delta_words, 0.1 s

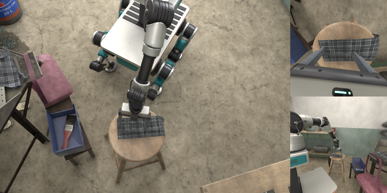R 19 1379 430, -6 98 -21, 99 3 -13, 119. Camera 1525, 5 92 40, 100 -6 0

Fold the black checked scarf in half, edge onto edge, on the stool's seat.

R down 4 away 2 tipleft 1 open 1
